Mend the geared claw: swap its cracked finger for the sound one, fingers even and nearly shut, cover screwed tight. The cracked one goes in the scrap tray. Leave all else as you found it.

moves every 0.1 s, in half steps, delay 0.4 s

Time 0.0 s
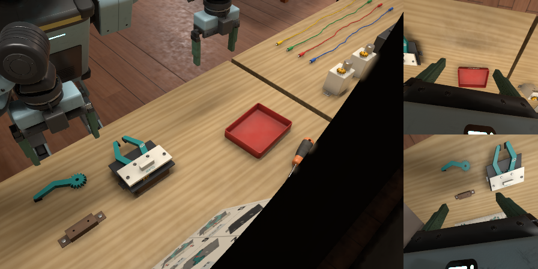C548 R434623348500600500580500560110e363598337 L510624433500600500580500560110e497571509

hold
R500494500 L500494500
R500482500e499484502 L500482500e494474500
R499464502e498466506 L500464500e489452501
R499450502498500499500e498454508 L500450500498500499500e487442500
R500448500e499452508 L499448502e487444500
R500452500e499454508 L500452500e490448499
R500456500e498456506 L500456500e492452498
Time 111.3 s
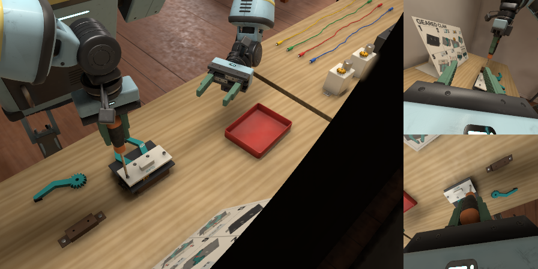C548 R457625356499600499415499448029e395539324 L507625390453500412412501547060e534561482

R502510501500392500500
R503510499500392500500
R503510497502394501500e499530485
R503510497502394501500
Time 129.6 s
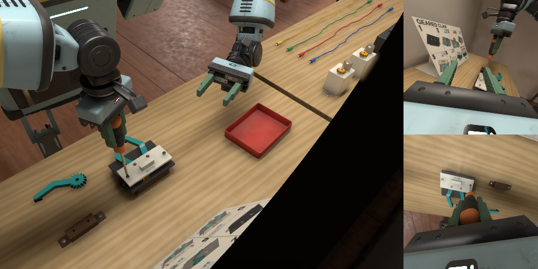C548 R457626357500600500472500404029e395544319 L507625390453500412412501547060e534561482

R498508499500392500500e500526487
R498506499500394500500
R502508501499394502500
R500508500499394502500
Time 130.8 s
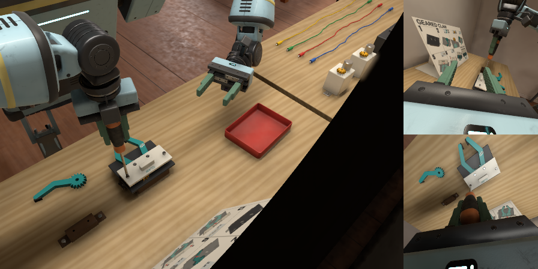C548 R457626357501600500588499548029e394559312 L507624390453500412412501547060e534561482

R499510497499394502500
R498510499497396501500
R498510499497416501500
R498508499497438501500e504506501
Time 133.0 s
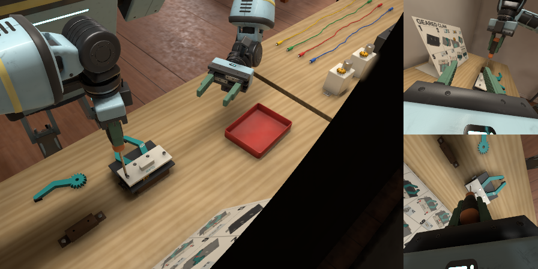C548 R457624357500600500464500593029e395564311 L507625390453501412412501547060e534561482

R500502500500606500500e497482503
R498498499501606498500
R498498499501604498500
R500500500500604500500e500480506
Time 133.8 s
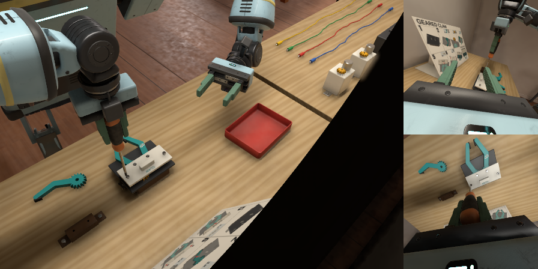C548 R456624357501600500584499554029e394558312 L507625390453500412412501547060e534561482

R500498500500606500500
R500498500500606500500e498472512
R500500500500606500500
R499500497500606500500
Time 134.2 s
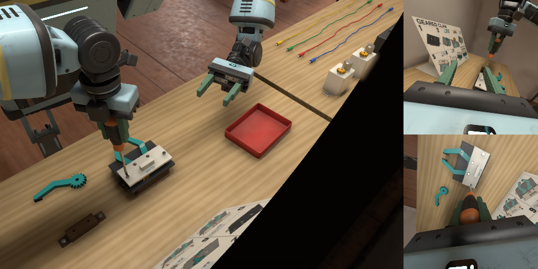C548 R457624357500600500598500479029e394553314 L507625390453500412412501547060e534561482

R499498502498604499500
R499500504498606499500e503468518
R500500500500606500500
R498498499501604498500e500466521
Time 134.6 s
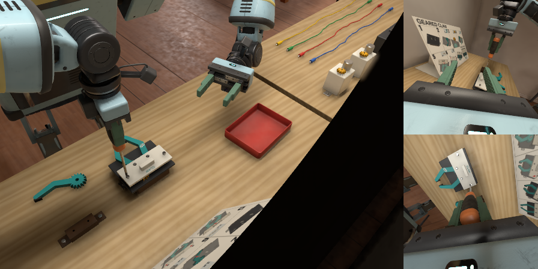C548 R457624357500600500554500416029e394548317 L507625390453501412412501547060e534561482

R499500502500606500500
R502498501500602500500
R503500499500584500500
R501500498500560500500
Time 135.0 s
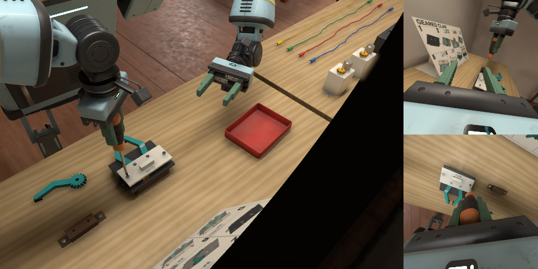C548 R457624357500600499469499405029e394542320 L507625390453500412412501547060e534561482

R500500500500532500500
hold
R500498500500502500500
hold
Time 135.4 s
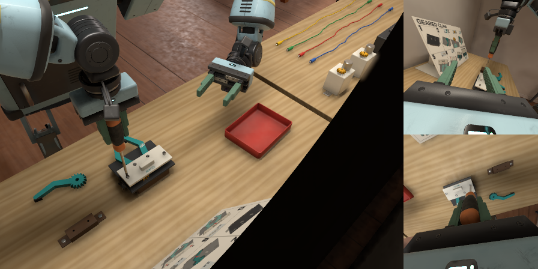C548 R457624357500600499416499445029e395536324 L507625390453500412412501547060e534561482

hold
R500500500
hold
R500504500
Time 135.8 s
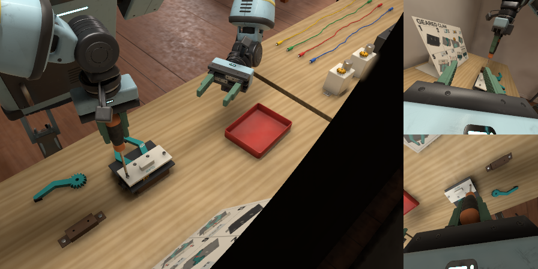C548 R457624357500600500412499453029e395535325 L507625390453500412412501547060e534561482

R500506500
R501506498
R501506498
R501506498
R498508499
hold
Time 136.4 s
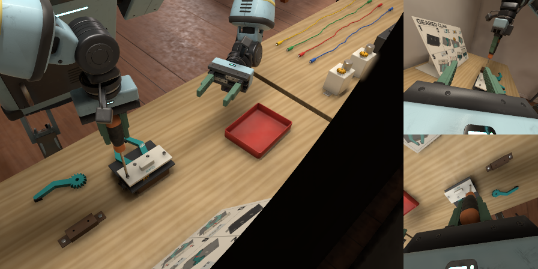C548 R457625357500600500412499453029e395535325 L507625390453500412412501547060e534561482

hold
R501504498
hold
R500504500498496499500
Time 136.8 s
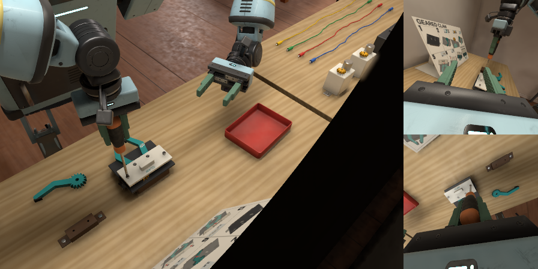C548 R457625357500600500412500453029e395536325 L507625390453500412412501547060e534561482

R500504500498478499500
R501504498498454499500e502510494
R501504496500428500500
R501504496500406500500
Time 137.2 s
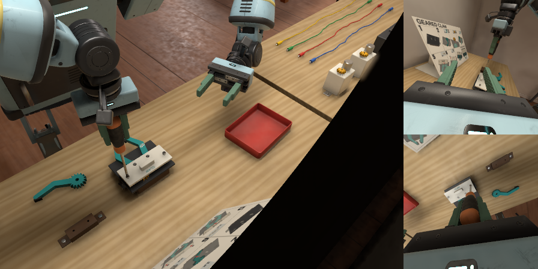C548 R457625357500600500412500453029e395536325 L507625390453500412412501547060e534561482

R500504500498396499500
R500504500498394499500e499526483
R501504498500392500500
R501504498500392500500
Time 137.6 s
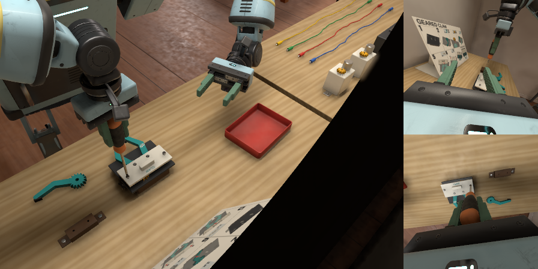C548 R457625357500600500437500422029e395538323 L507625390453500412412501547060e534561482

R501504498500392500500e499526485
R501504498500392500500
R501504498500394500500
R501504498500394500500
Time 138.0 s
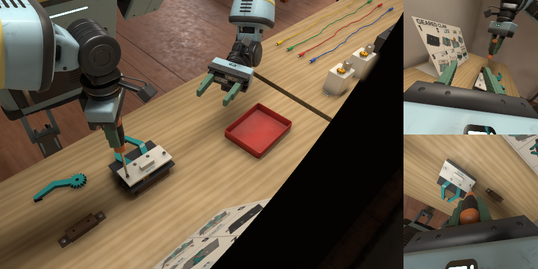C548 R457625357500600499510499401029e395545319 L507625390453500412412501547060e534561482

R500504500500392500500e501522492
R498504499500392500500
R499504497500392500500
R501504498499394502500e501522492
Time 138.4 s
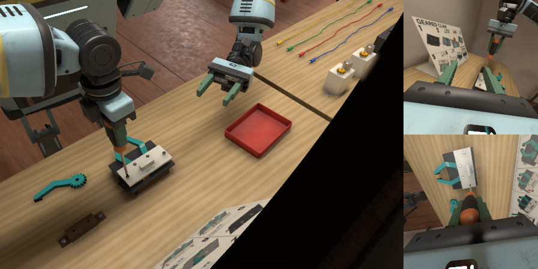C548 R457625357500600500571500430029e395550316 L507625390453500412412501547060e534561482

R501504498499394502500
R499506502497392501500e503518497
R496504501498392499500
R496504501498394499500e502516494
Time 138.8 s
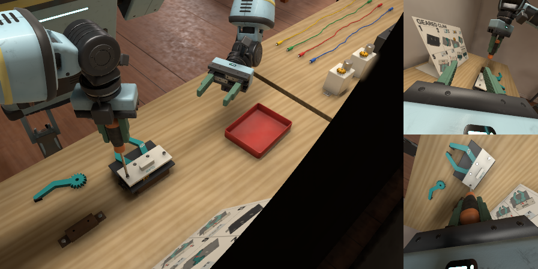C548 R457625357501600500599499510029e394555314 L507625390453500412412501547060e534561482

R498504499499392502500
R502506501499392504500
R500506500499394502500e505518497
R500506500499400502500
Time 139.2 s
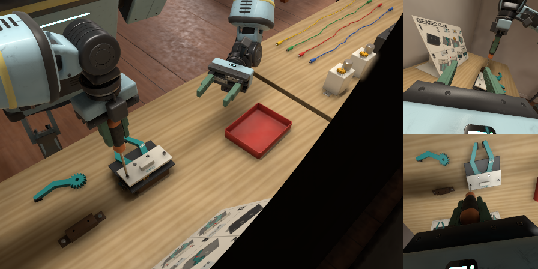C548 R457625357501600500563499578029e394559312 L507625390453501412412501547060e534562482

R498506499500416500500
R498506499500438500500
R498506499500468500500
hold
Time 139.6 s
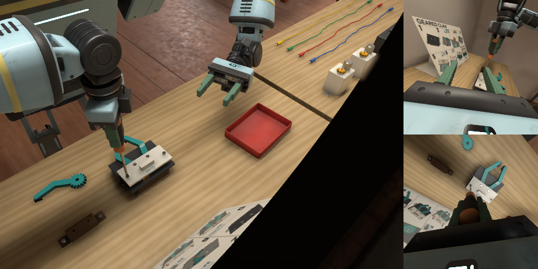C548 R457625357500600501490499599029e395563312 L507625390453501412412501547060e534561482

R499506502497498501500
hold
hold
R500502500
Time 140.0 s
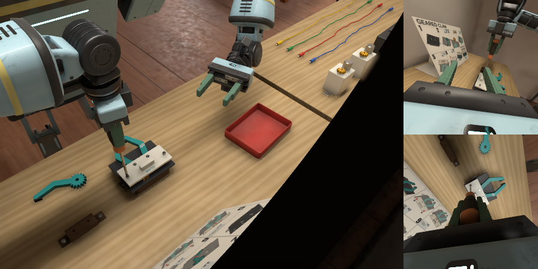C548 R457625357500600501454500589029e395565311 L507625390453500412412501547060e534561482

R500496500
R500492500
R500488500e496486501
R498490499
hold
